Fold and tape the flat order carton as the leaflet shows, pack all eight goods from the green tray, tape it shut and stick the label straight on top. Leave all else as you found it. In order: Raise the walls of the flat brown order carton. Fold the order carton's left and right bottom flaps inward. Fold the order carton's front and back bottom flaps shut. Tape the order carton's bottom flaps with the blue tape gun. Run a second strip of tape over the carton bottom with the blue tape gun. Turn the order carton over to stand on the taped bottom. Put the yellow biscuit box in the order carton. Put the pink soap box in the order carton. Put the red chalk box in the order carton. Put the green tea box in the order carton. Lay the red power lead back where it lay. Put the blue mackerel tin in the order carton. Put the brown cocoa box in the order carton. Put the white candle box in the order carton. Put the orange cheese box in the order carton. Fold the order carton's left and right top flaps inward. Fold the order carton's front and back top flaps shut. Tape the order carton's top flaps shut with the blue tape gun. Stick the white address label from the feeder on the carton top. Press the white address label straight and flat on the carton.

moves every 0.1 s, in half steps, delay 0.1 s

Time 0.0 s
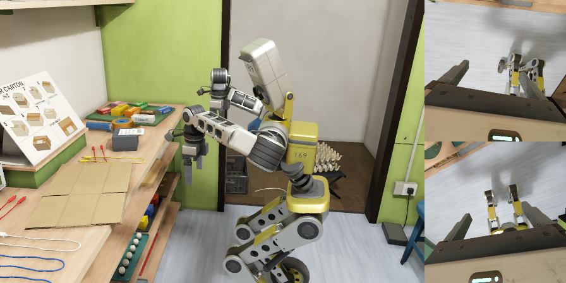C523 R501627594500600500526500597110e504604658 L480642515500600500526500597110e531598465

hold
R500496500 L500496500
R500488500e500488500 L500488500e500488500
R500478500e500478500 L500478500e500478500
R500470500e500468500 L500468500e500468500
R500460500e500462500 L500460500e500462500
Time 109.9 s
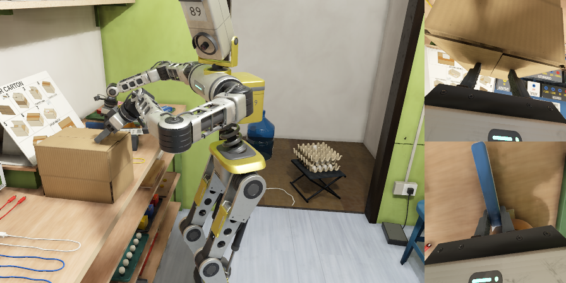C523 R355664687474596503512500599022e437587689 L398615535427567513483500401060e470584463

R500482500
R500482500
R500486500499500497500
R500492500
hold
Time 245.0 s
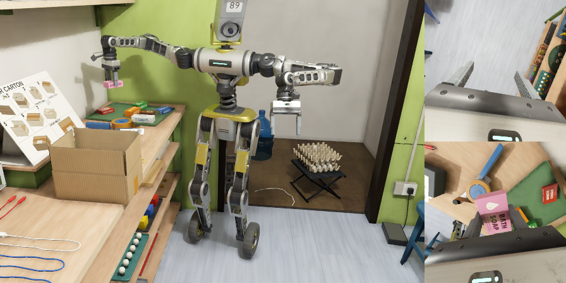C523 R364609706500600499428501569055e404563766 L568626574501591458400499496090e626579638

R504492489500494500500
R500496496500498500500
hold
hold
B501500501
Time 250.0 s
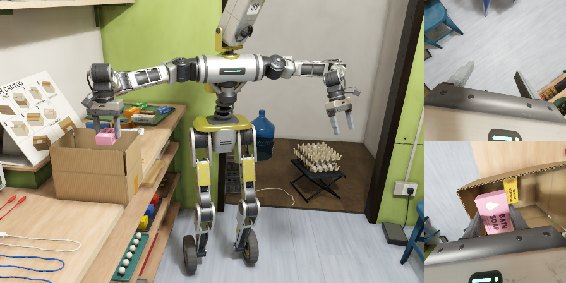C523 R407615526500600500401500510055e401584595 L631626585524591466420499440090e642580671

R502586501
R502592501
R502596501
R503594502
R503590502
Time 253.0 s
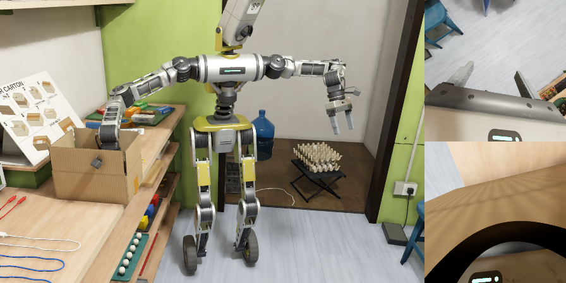C523 R407664526500600500401500510070e403597598 L631626585524591466420499440090e642579671

hold
R500500500500500500495
hold
hold
hold
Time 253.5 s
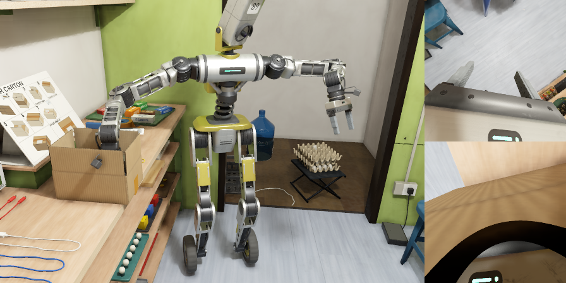C523 R407664526500600500401500510060e403597598 L631626585524591466420499440090e642579671

hold
R500488500
R500472500
R497458501
R497450501
R500442500
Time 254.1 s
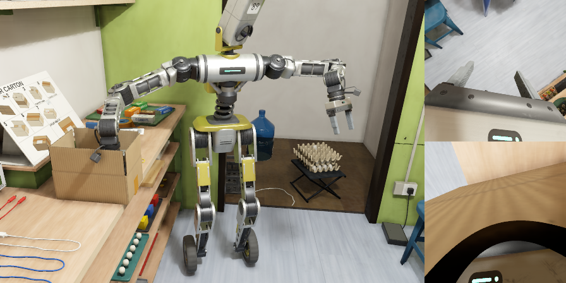C523 R407657527500600500401500510060e402595598 L631626585524591466420499440090e642579671

R501438498
R498432499
R496424500
R493418500
R493416500
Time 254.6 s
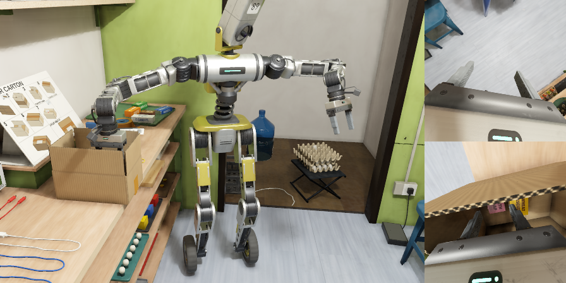C523 R406638526500600500401500510060e400590598 L631626585525591466420499440090e642579671

R493412500
R495408501
R498412511
R502426524
R500452537
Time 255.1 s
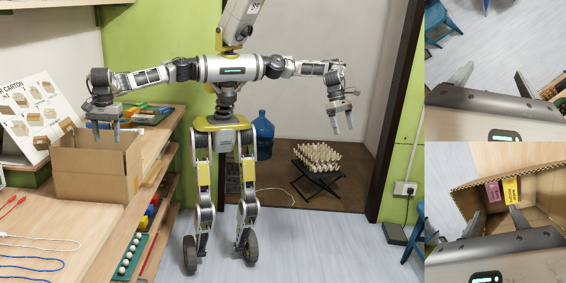C523 R405612529500600500401500510060e400582597 L631626585524591466420499440090e642579671

R495480545
R489498556
R484502564
R478500570
R473498575501498498500
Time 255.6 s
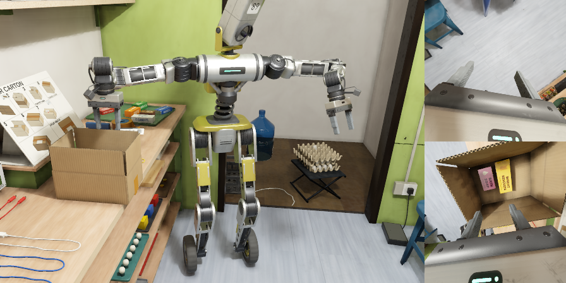C523 R403610543500600500401500510060e393580608 L631626585524591466420499440090e642579671

R470500580
R467500585e478448598
R466500587
R465500586e496456595
R465500581
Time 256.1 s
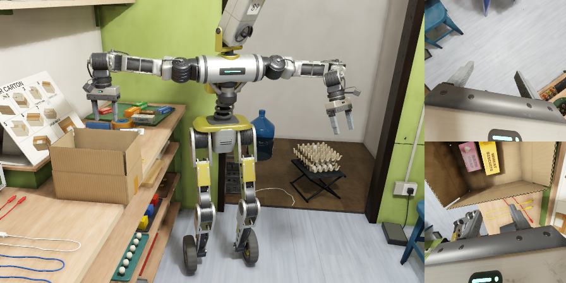C523 R393610568500600500400500509060e386565639 L631626585524591466420499440090e642580671

R467500578
R471500571
R474500561
R481500542
R492500518
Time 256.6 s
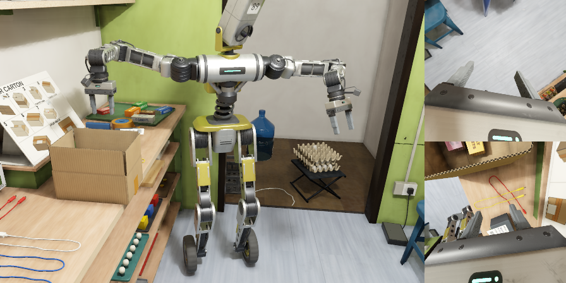C523 R386610585500600500400500510060e388559656 L631626585524591466420499440090e642579671

hold
hold
hold
B498500496
B493500486
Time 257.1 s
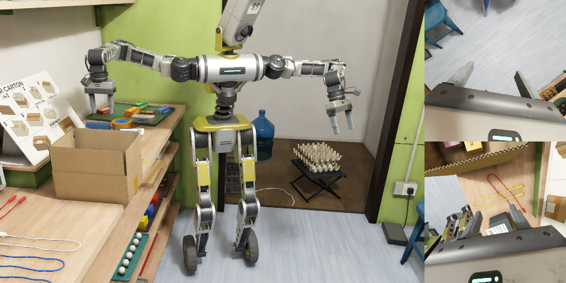C523 R385610586500600500400500510060e389558658 L631626585524591466420499440090e642579671

B486500473
R498500503 L497498501 B480501460
B474501448
R499498502 B470502439
R498498503 B466502432
